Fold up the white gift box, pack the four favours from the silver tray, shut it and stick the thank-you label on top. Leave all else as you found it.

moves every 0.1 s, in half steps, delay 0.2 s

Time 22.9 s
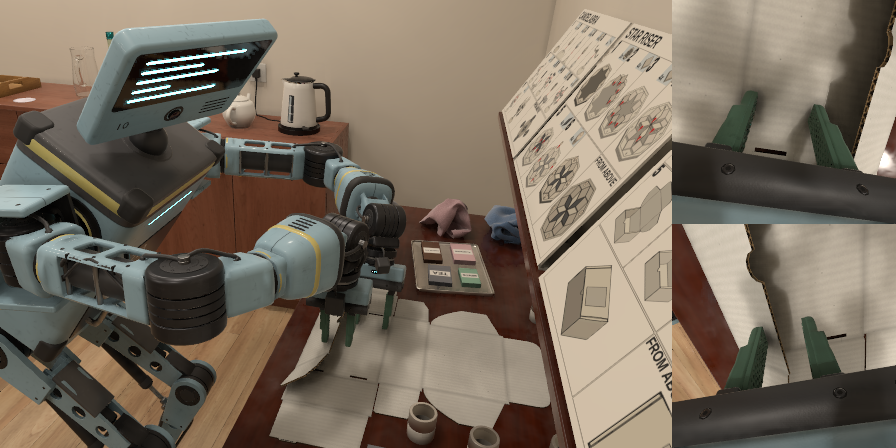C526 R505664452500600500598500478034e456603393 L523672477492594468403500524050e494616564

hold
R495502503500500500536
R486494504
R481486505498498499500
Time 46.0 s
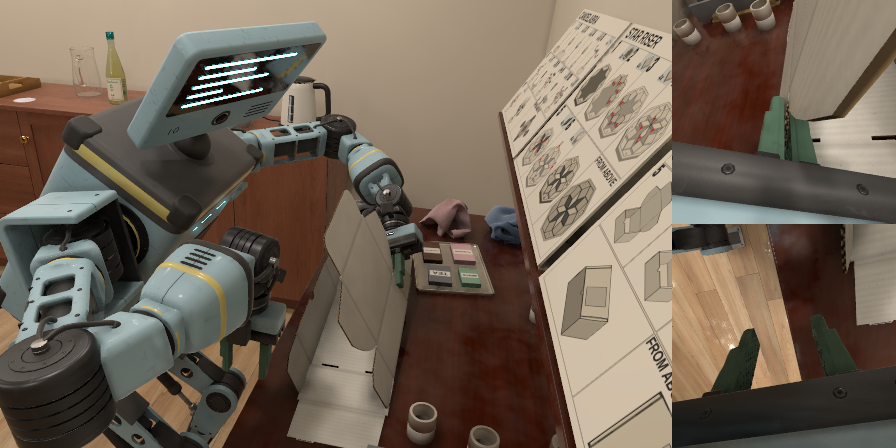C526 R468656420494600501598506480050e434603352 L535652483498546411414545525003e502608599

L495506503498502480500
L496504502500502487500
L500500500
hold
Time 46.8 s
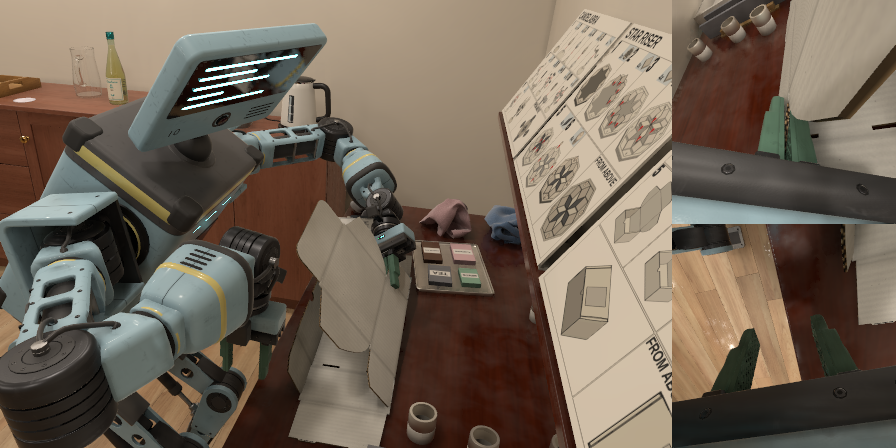C526 R468656420494600501598506480050e434604352 L534653484504542409425561525003e500611602

Le504480493
Le505472491
Le505468491
L502504501e504470493
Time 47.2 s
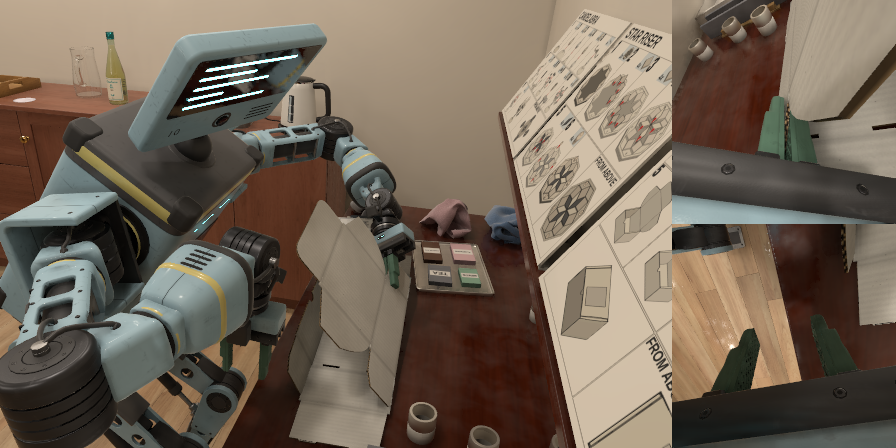C526 R468656420494600501598506480050e434604352 L533653484504542409425561525003e500610602

Le506468487
Le505472488
Re502506501
hold
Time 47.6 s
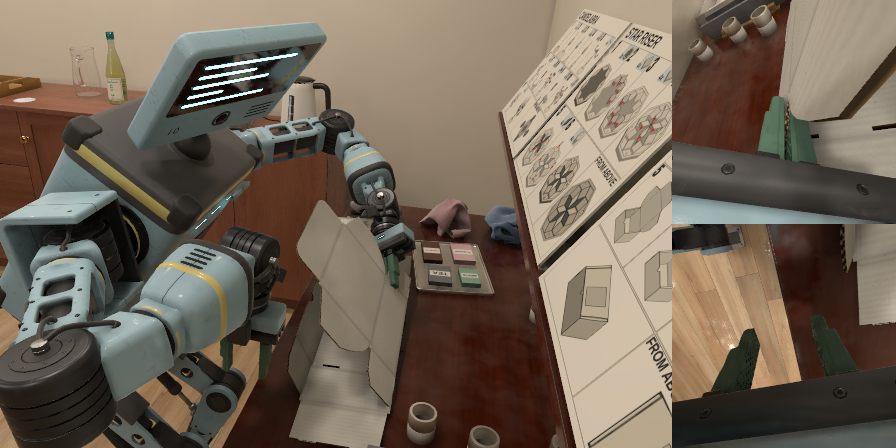C526 R468656420494600501598506480050e434604352 L533653484504542409425561525003e501605600

hold
hold
hold
L504500498503498505500
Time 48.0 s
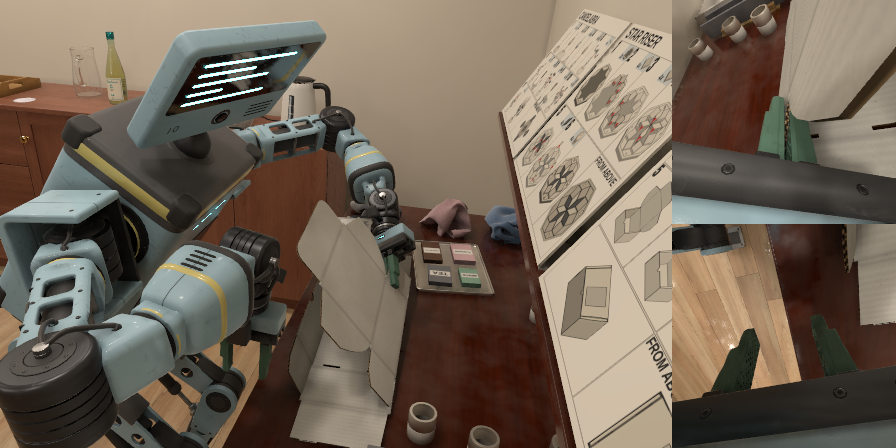C526 R468656420494600501598506480050e434604352 L534654484504542409425561525003e501603600

L507498498504496514500
R501500498 L510498498506496518500e508482484
L510498498506496518500e508480484
L510498498505496519500e508482484
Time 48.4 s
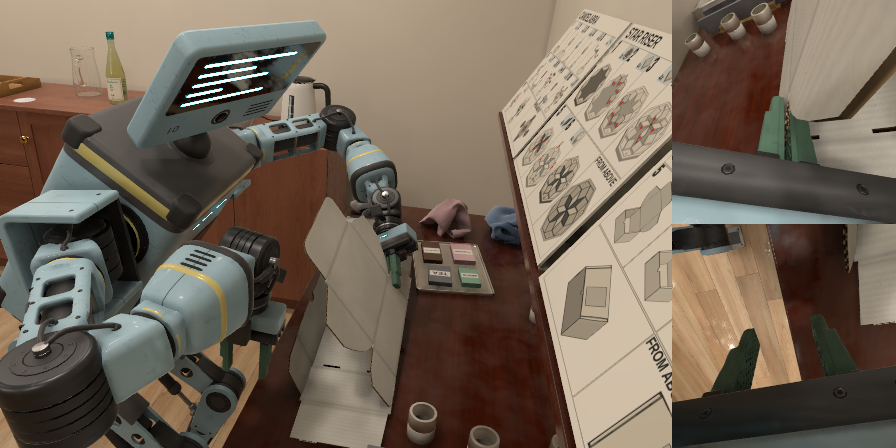C526 R468656420494600501598506480050e434604352 L534653484502543410420555524003e502602599

L510498498505496522500e508482481
L511502499505496525500
L513504500505496525500e508490481
L513506500505496528500
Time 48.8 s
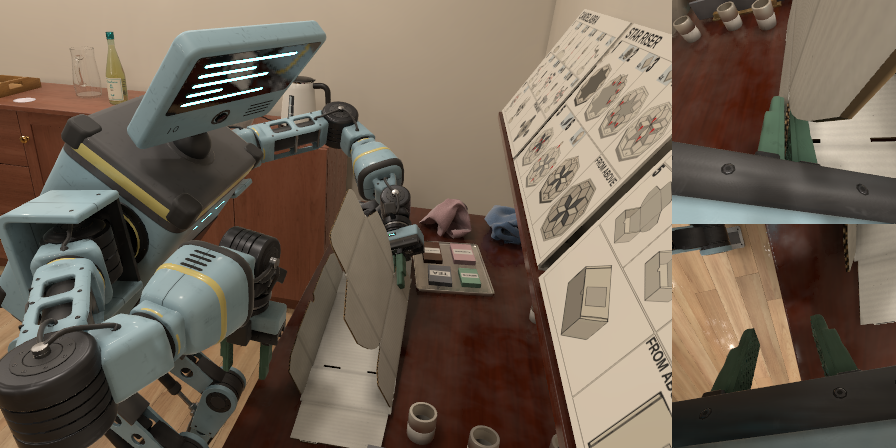C526 R468656420494600501598506480050e434604352 L536653483497545411412541524003e503599595

L513508500504496529500e511498478
L516510500501496530500
L517512501500498531500
L514510502500498531500e512506476
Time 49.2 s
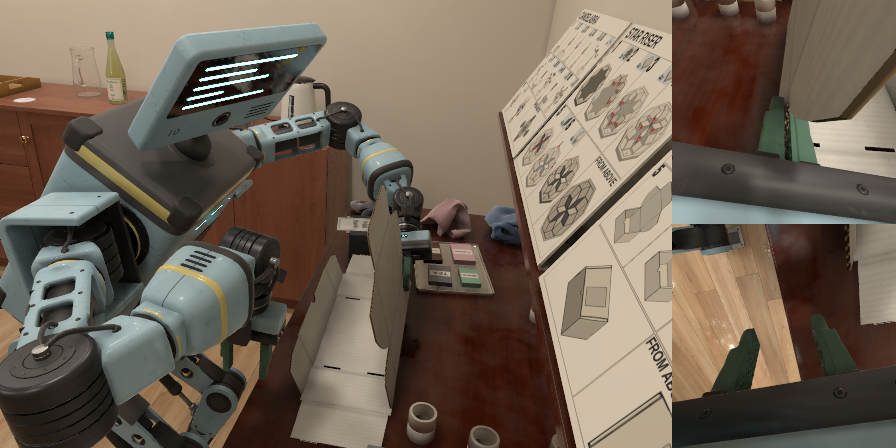C526 R468656420494600501598506480050e434605352 L539654483490546412405523523003e505598591

L512516502501498530500
L511516499502498525500
L513518500501498524500
L513514500500498521500
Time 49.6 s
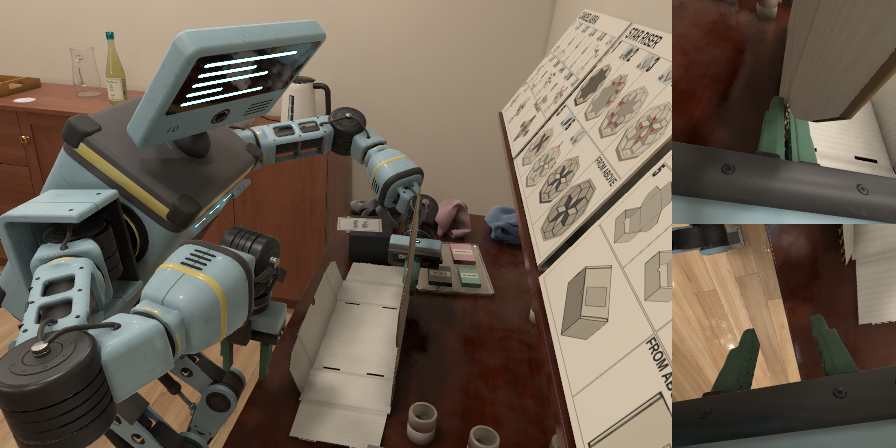C526 R468656420494600501598506480050e434604352 L542657484480542411402497521003e508601587

L510516501499498520500
L507514501499500517500
L507512501500500516500
L504506501499500510500
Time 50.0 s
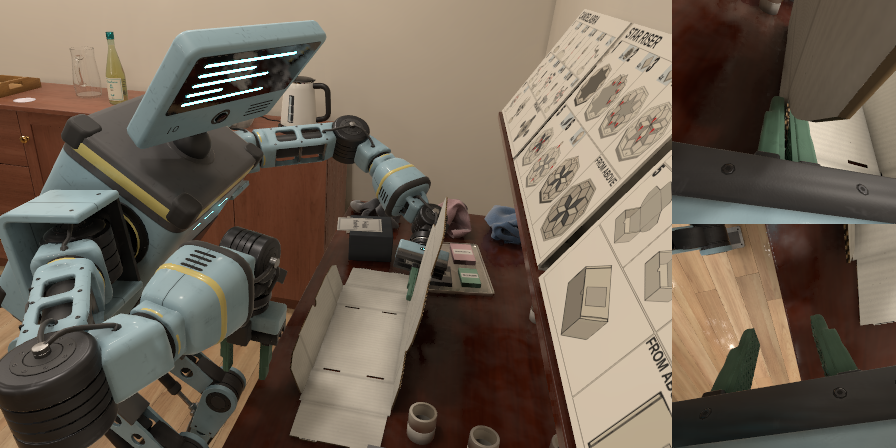C526 R468656420494600501598506480050e434604352 L544660484474538411404482520003e510605583

hold
hold
R504504508500500500516
R507506516
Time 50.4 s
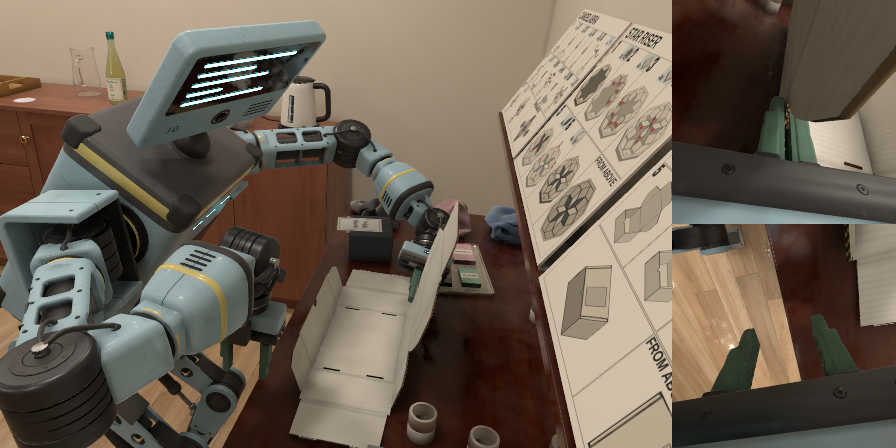C526 R468656420494600501598506480050e434604352 L545661484472536411405476521003e511607581

R508508522
R506510524
R505510525
R507510526
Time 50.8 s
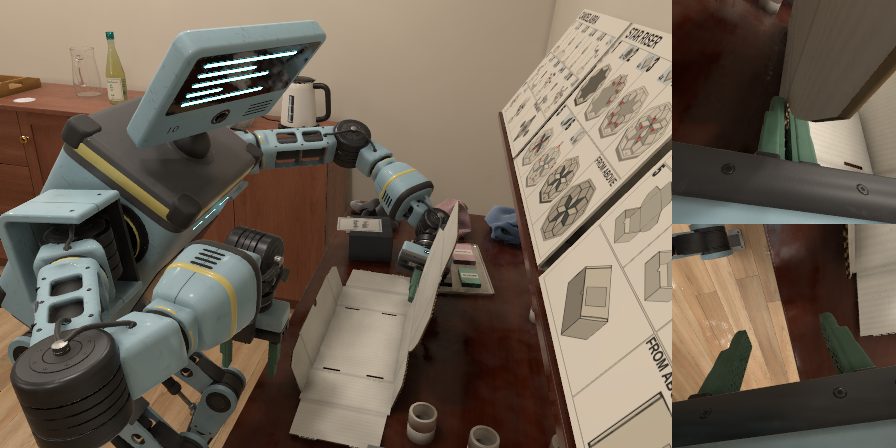C526 R469657424494600501598506480066e438605353 L545661484472536411405476521003e511607581

R507510526500500497500
R508510528
R511510527
R517512527500500497500
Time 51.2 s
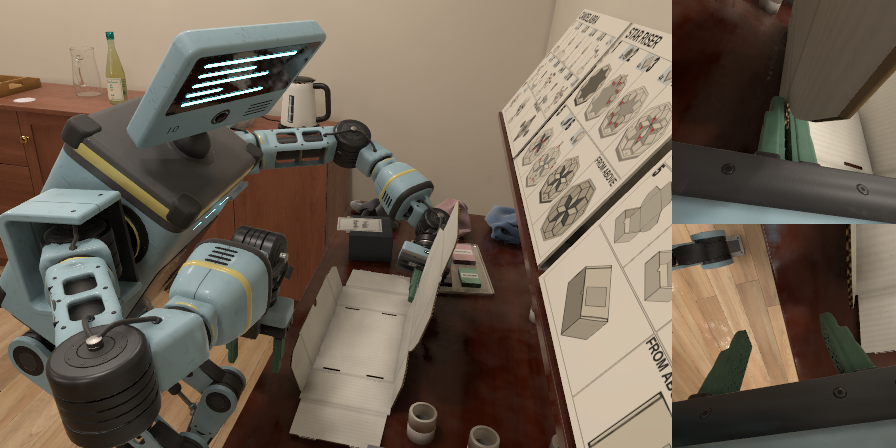C526 R470659429495600501598506480066e445605356 L545661484472536411405476520003e511607581

R525512521498500496500e528496516
R531510513499500494500
R537506502499500494500
R541506498498500493500
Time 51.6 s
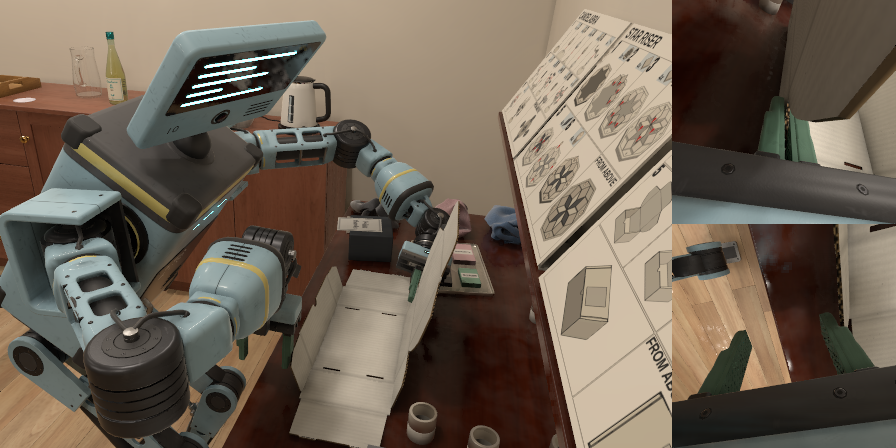C526 R475662434497600500598503480066e452606360 L545661484472536411405476520003e511607581

R544506500498500490500
R543504505497498487500
R542502509499498486500
R540500515499500486500
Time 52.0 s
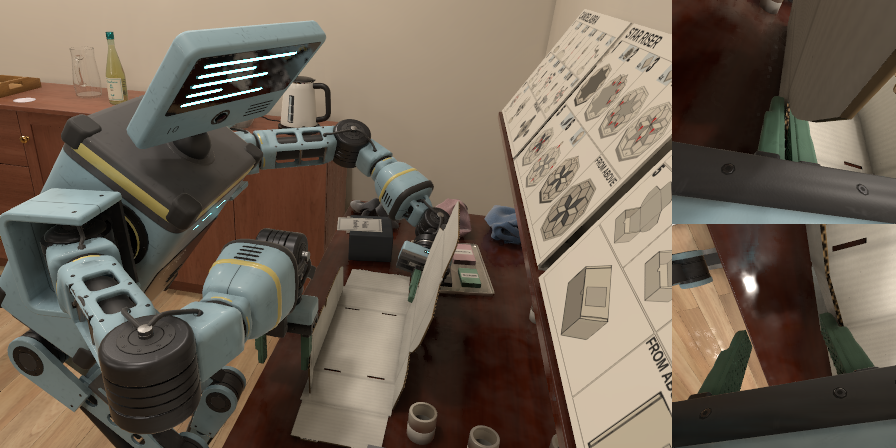C526 R483663434503600499598497479066e454606362 L545661484472536411405476520003e511607581

R536500520497500485500
R530500523496500486500
R526498525499500489500
R522498526499500492500e525490523
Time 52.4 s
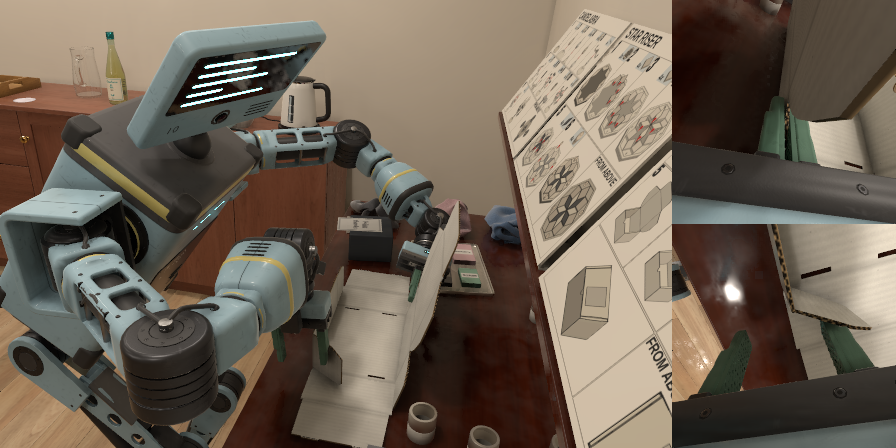C526 R490663437512599498597488480066e458606365 L545661484472536411405476520003e511607581

R518496525498500493500
R515496523499498494500
R512498523501498496500
R509500523500500497500 L498504499
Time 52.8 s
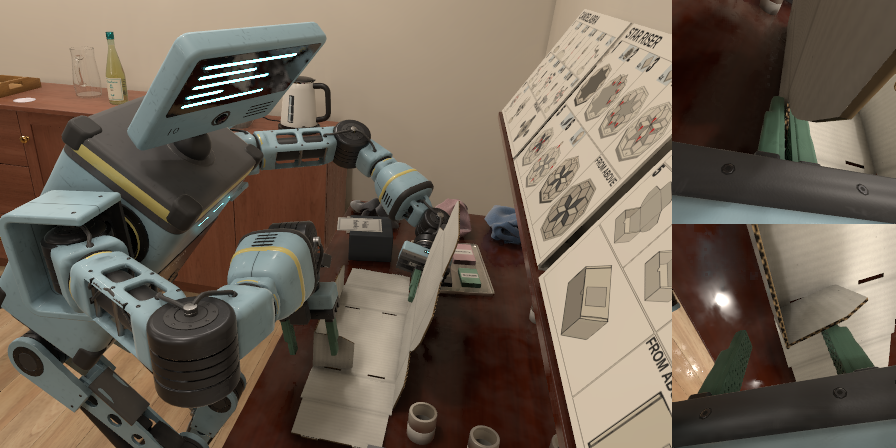C526 R495662443519598496596481480066e464605370 L545661484472536411405476520003e511608581

R506500524
R503500521
R503500513
hold
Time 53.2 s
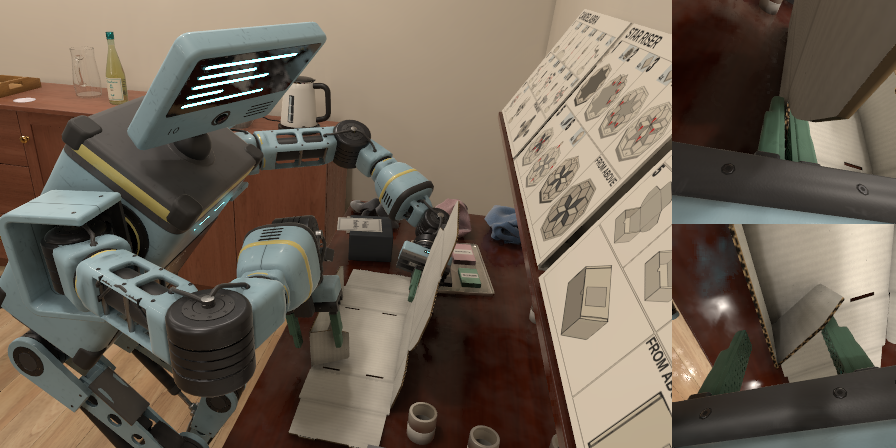C526 R497662448521598496596479480066e468605374 L545661484472536411405476521003e511608581

hold
hold
hold
R500500503500500500479
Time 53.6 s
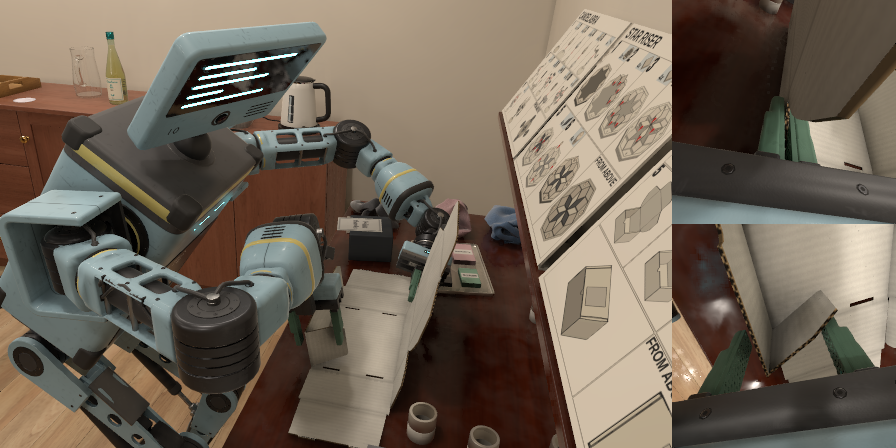C526 R497662449521598496596479480066e469605376 L545661484472536411405476521003e511608581

R502500507
R505500512
R506500515
R506500515
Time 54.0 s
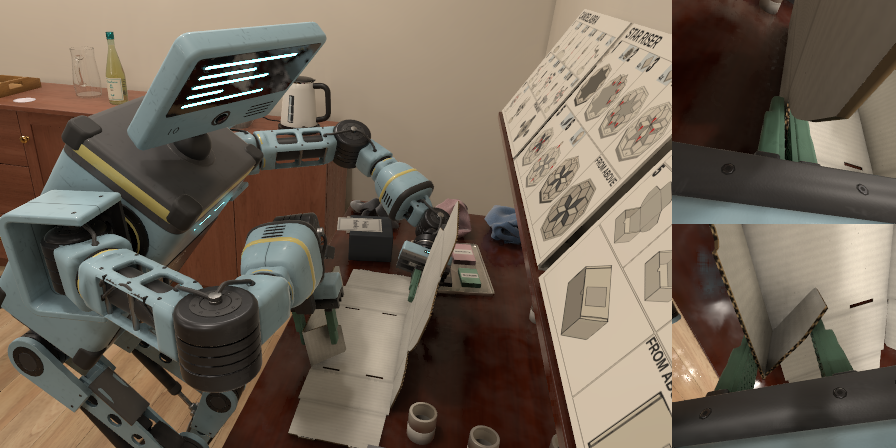C526 R497662449521598496596479480046e469605376 L545661484472536411405476521003e511607581

R505500512
R504500511
R504500511
hold
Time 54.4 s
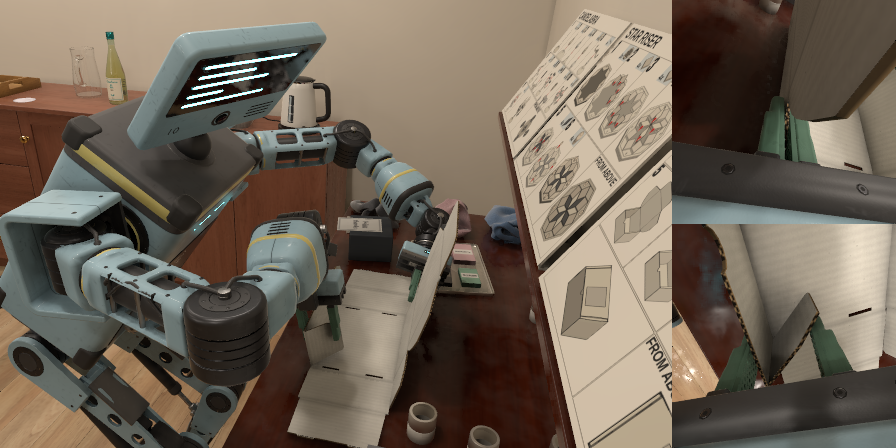C526 R499662452520598496596479480045e472605379 L545661484471536411405476521003e511608581

hold
hold
R499500502500500500497
R496502505
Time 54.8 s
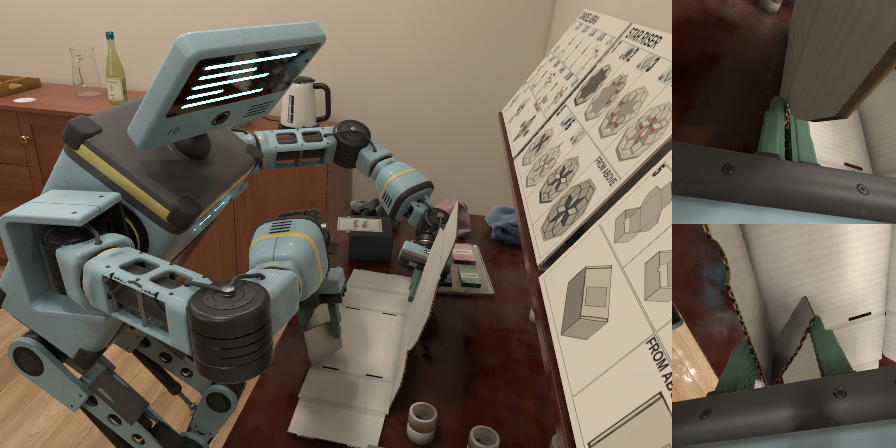C526 R499662454521598496596479480045e472605380 L545661484471536411405476521003e511608581

R494502508500500500497
R489504507
R491504505500498500497
R493504505
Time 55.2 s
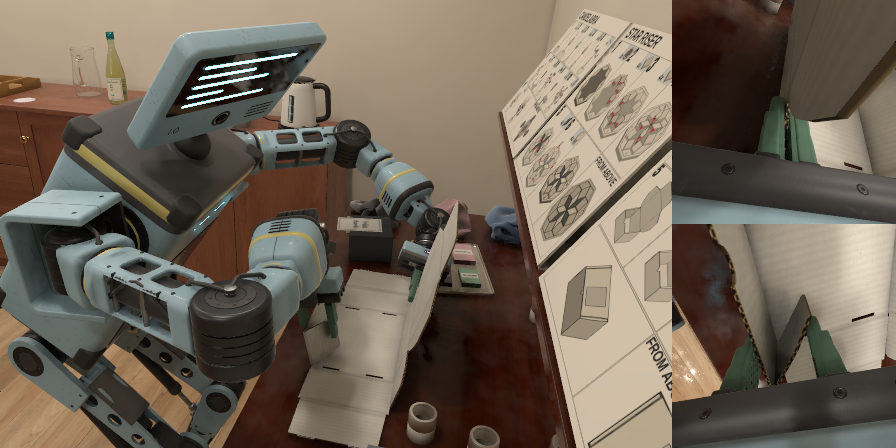C526 R498662455521598496596479480040e473605381 L545661484472536411405476521003e511608581

R497502503500500500497
R499500502
R500500500500500500497
hold
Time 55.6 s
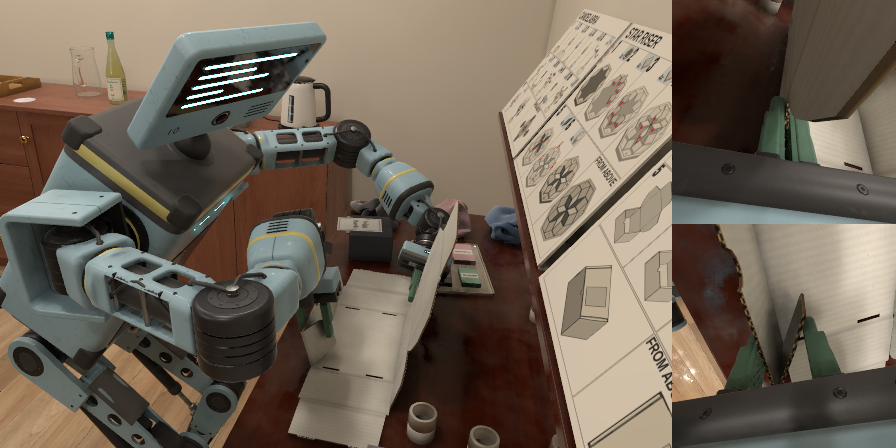C526 R496663455521598496596479481034e473605381 L545661484472536411405476521003e511607581

R500500497500500500535
R502498488
R502498476500502497500
R503498469
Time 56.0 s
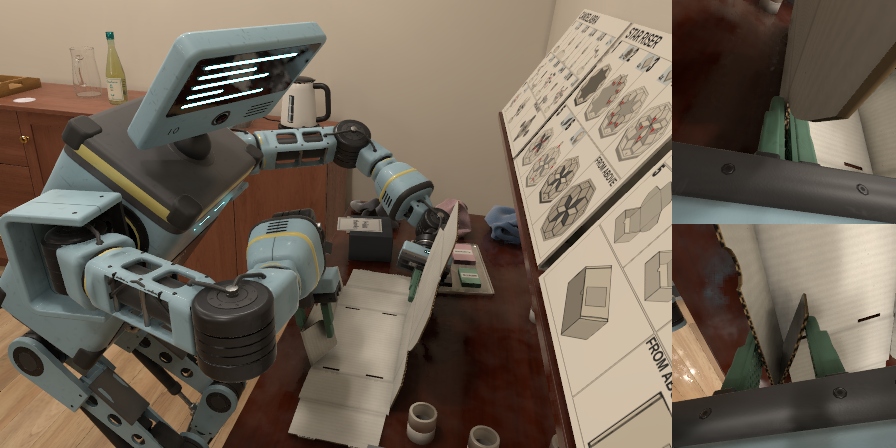C526 R496663455521598496596479481045e473605381 L545661484472536411405476521003e511607581

R501498464
R500500463500500503500
R496500461501500506500e470496467
R495498459502500507500
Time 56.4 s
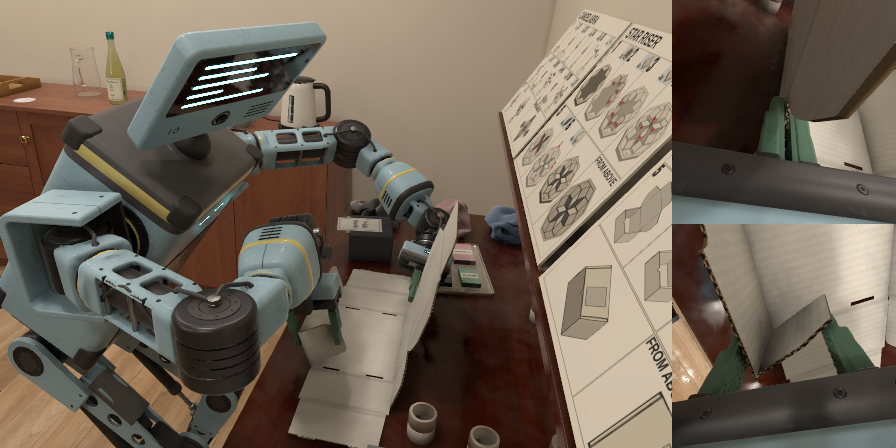C526 R497662449522597495595477480066e469605376 L545661484472536411405476521003e511607581

R495496459502500507500
R498494462501500508500
R501490467501500508500
R500488472502500510500
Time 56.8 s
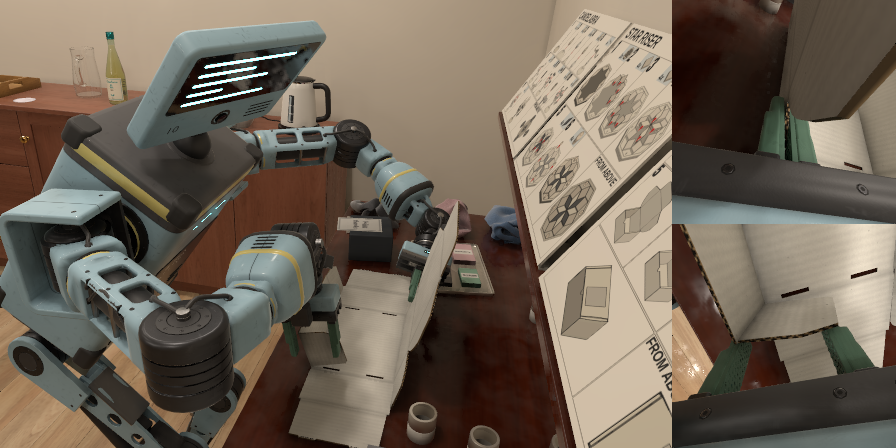C526 R496662441518598497596482479066e462605369 L545661484472536411405476520003e511607581

R499488476502500510500
R500492487
hold
R500500500
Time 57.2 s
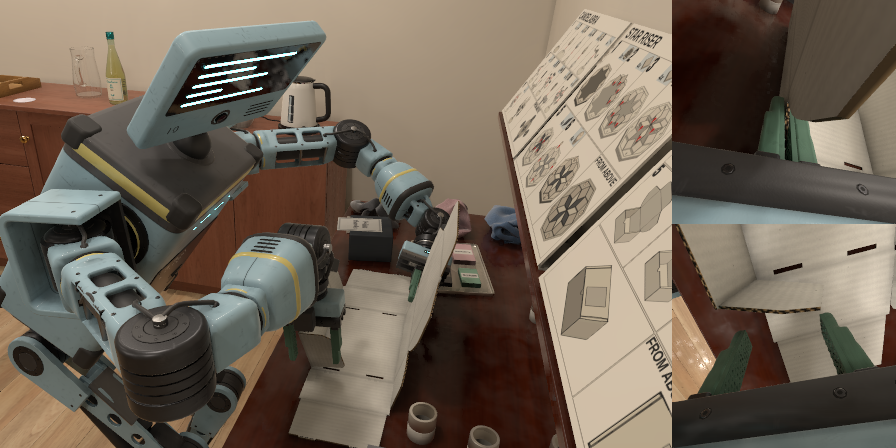C526 R496659434511599498597489479066e458605365 L545661484472536411405476520003e511607581

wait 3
R509498492508500499460
R520494485516500500460
R524492481521500500460
R525492479523500498460
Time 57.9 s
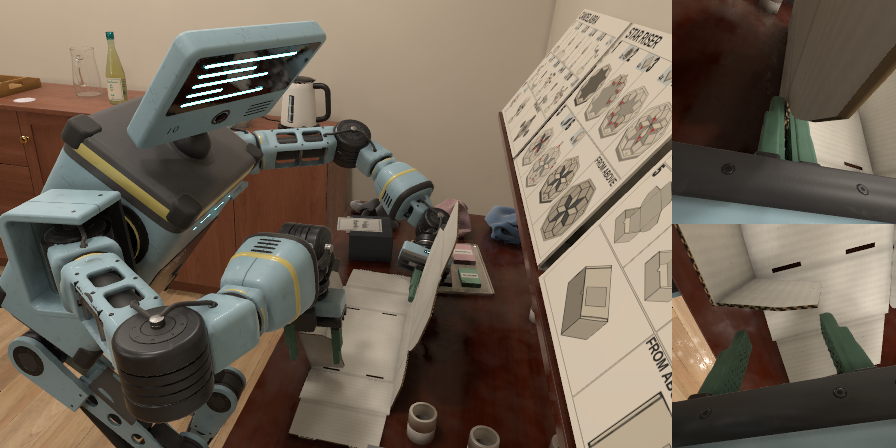C526 R497659433511599500597490479062e456605364 L545661484472536411405476521003e511607581

R529492478524498499467
R531492476526498501500
R532488474527498499500
R533484473530498499500
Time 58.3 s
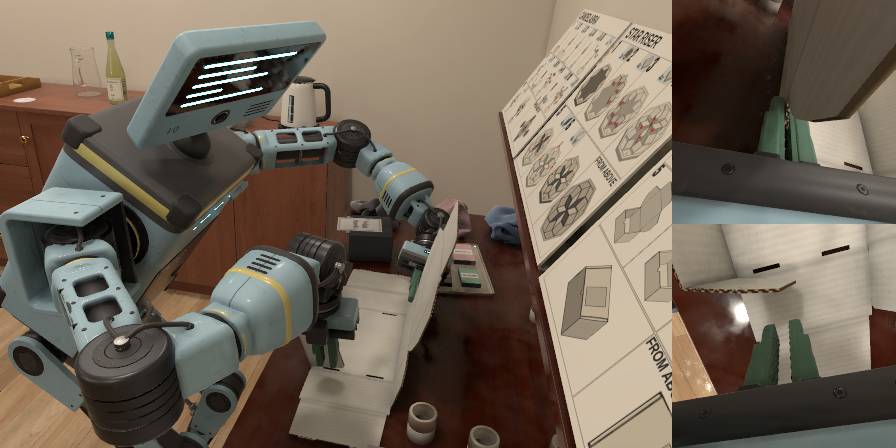C526 R502657429511598517597493478004e449608359 L545661484472536411405476520003e511607581

R536482473533500499500e473508485
R540484471533500499500
R553484471534498497500
R567486473532498496500
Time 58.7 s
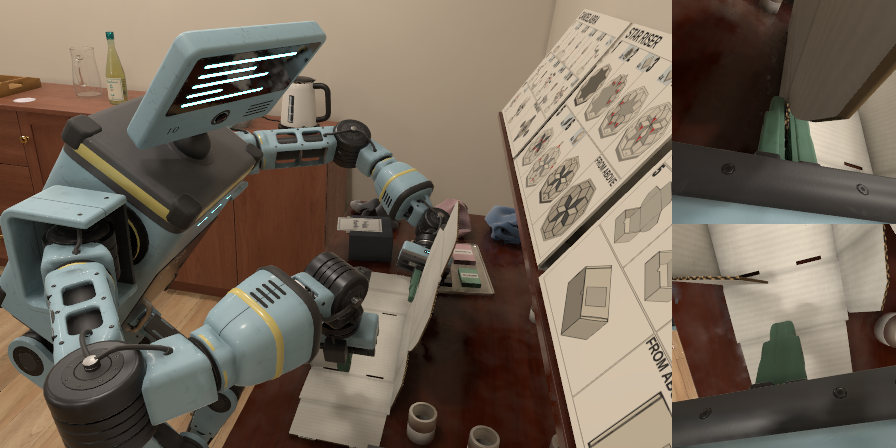C526 R509654423511592538598497478000e443610355 L545661484472536411405476520003e511607581

R576490478528500495500
R579494480524500494500
R575502492517500496500e545510527
R564510504
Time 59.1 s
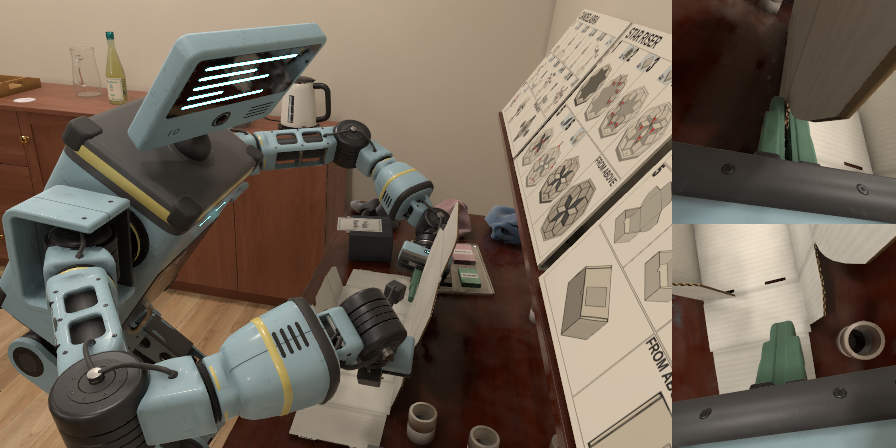C526 R523651417513581558598500479000e445615356 L545661484472536411405476520003e511608581

R544518513503502500500
R524524518
R511526517
R504524517498500499500
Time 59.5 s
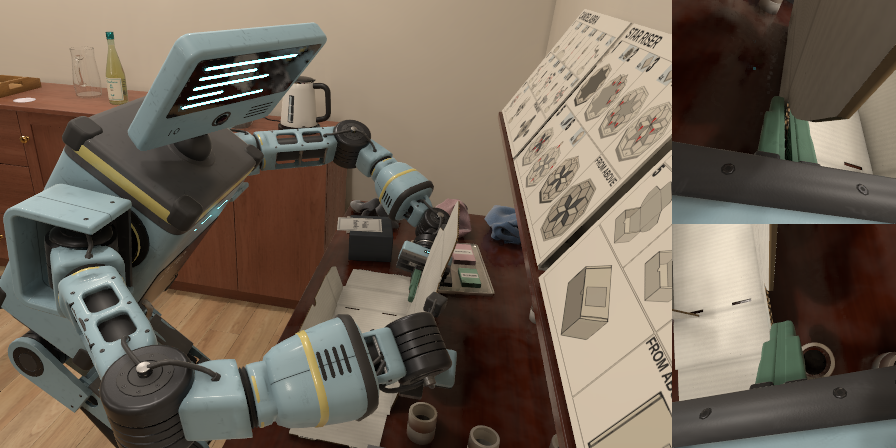C526 R536652417514575564598500479000e454617362 L545661484472536411405476520003e511608581

R502524517
R502520517
R502514510
hold
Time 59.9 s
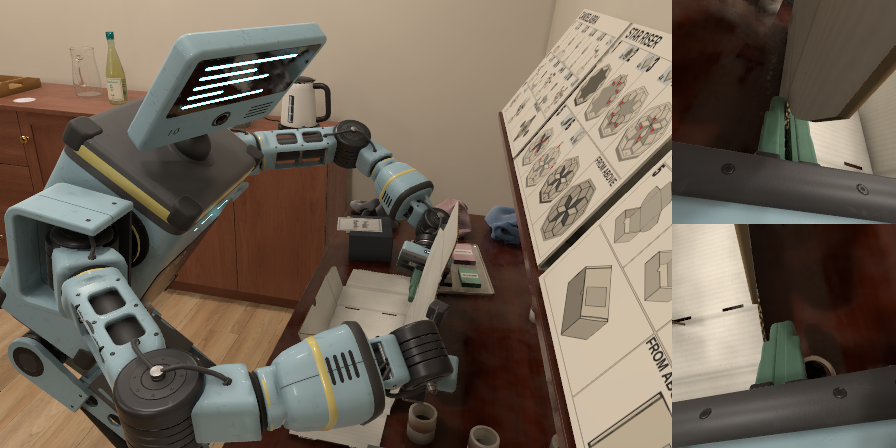C526 R537658421514575564598500479000e456619364 L545661484472536411405476520003e511608581

hold
hold
hold
R489504501500502500500
R479508503
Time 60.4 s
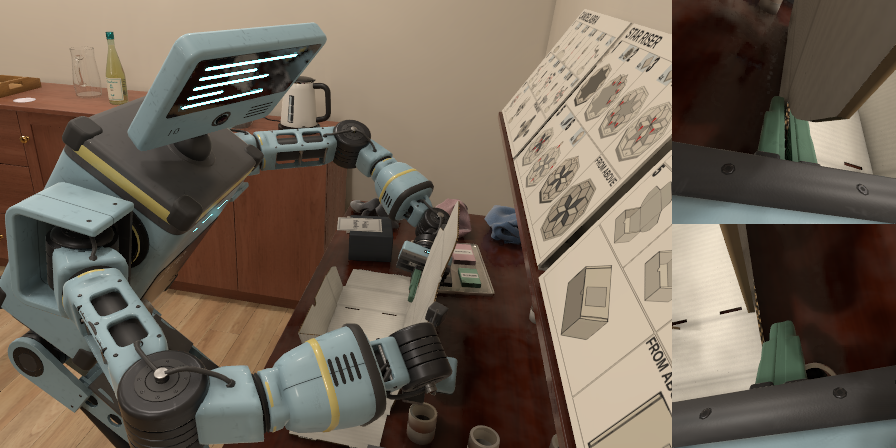C526 R538659422514575564598499479000e456620364 L545661484472536411405476520003e511608581

R475508505500504500500
R474506507500506500500
R470502508500508500500
R470498508502510501500e471490481
